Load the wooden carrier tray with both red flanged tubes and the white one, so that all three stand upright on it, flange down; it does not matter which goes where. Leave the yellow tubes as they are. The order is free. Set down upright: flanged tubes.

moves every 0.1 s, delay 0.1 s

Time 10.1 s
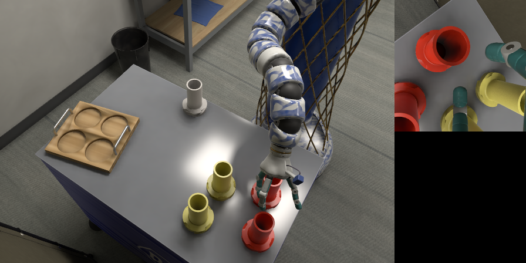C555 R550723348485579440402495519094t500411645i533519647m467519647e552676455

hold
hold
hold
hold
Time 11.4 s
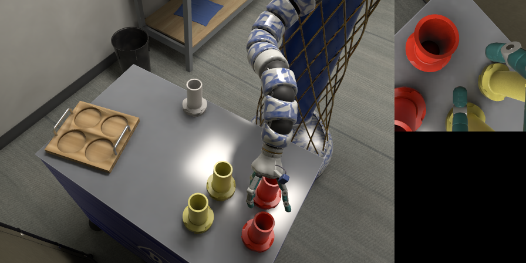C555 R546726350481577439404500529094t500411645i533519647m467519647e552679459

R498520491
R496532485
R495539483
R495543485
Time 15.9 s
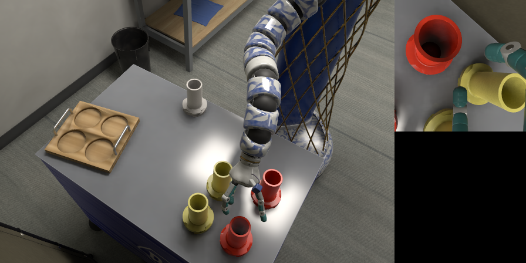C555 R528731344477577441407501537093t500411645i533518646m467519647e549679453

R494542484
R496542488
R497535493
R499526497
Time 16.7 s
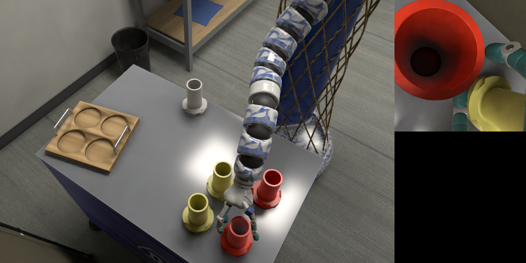C555 R525751338476577440407500537093t500411645i533518646m467519647e557688444

hold
hold
hold
R499499501
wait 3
Rt500508501i491495500m508495500
Rt500506501i492496503m508495503
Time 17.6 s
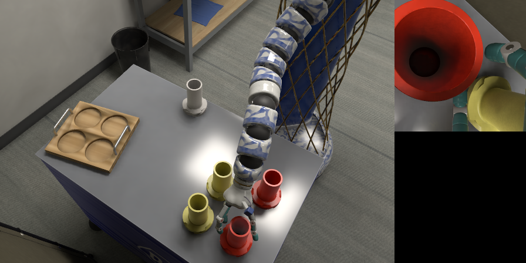C555 R525751338476577440407500537093t500411645i533518646m467519647e557688444

Rt500508501i490494501m511494501
Rt500513501i488494499m512493499
Rt500514501i486492497m515492497
Rt500516500i486492497m514492496
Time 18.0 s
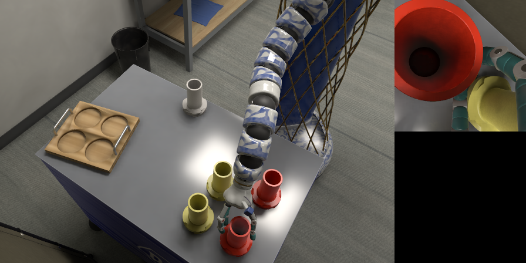C555 R525751338476577440407500537064t500425647i520512647m480511648e557688444

Rt500517498i487492496m514492496
Rt500517497i487492495m514491494
Rt500517498i486491494
Rt500515501
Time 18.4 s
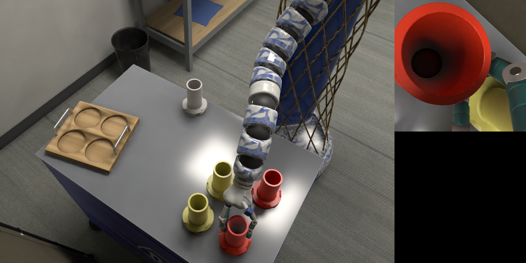C555 R524751338476577440407500537047t500435644i512509647m488510647e557688444

Rt500513504i490490494m509490494
Rt500513506i492490494m508490495
Rt500514506i493490495m507490495
hold
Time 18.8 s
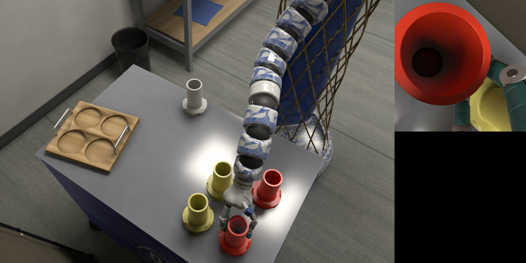C555 R525751338476577440407500537046t500434647i510509647m489509647e557688444

hold
R501485501
R500469501e490485503
R500451502e485476505
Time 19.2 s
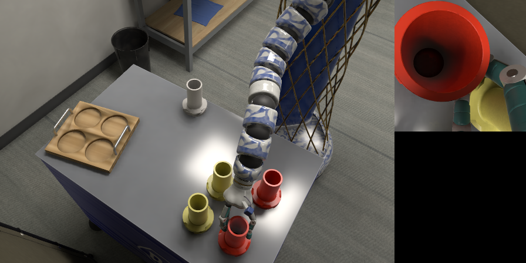C555 R525750338476577440407500537047t500434649i510509647m489509647e556688445

R500439502e482471505
R497433504500501500500e481469504
R495432506e479467505
R487434510500503500500e477465506
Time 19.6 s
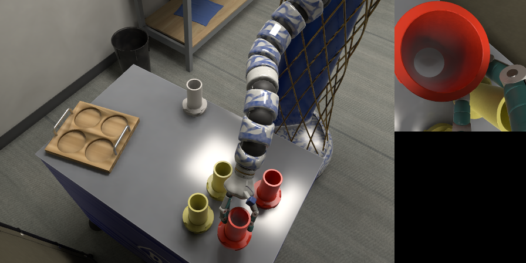C555 R524732338475576440407499538047t500434649i510509647m489509647e551679447

R480437515500504500500
R469448524500506499500
R460459531500507499500
R452473537500509499500
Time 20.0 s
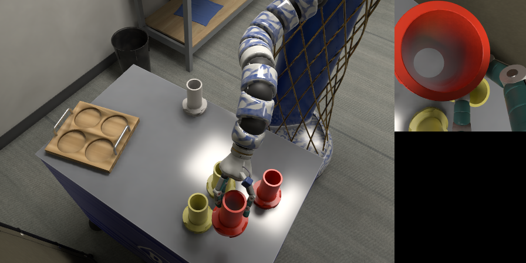C555 R515709344472576442410499543047t500434649i510509647m489509647e540665452

R449481539500509500500
R447487540500510500500
R447491541500510500500
R448494541500510500500
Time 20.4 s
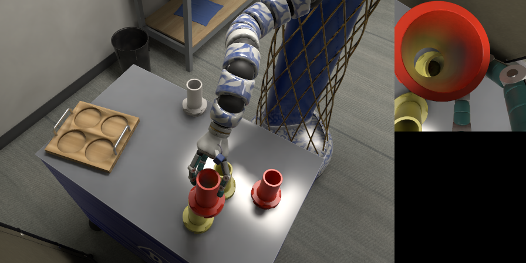C555 R499703356466576445414499552047t500434649i510509647m489509647e533662459

R448496540500510500500e483501522
R448497540500510500500e485506520
R448497540500511500500e487509517
R447498541500511500500
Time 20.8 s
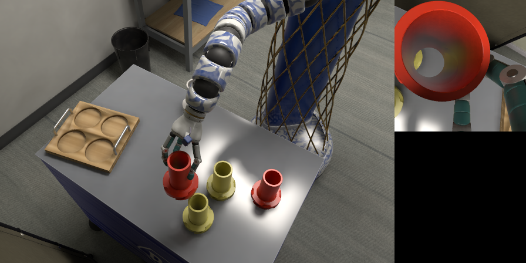C555 R477702371459577450422500563047t500434649i510509647m489509647e525663469

R447498542500510500500
R447499542500510500500
R447498541500510501500
R447498540499510501500
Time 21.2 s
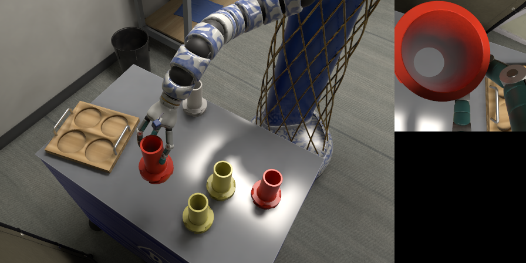C555 R458702385454577456431500572047t500434649i510509647m489509647e519662475

R447499541499510501500
R447501541500509501500
R447502540500509501500
R447506541500509500500
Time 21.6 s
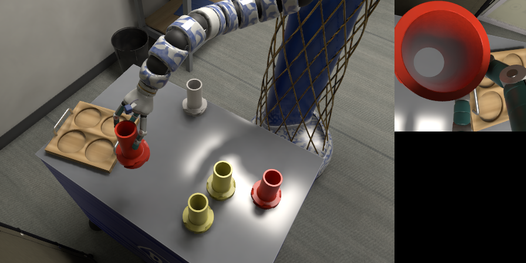C555 R438702399449577461439500579047t500434649i510509647m489509647e514660479

R448508541500509501500
R448511541500509501500
R449513539500509501500
R451522538500509501500
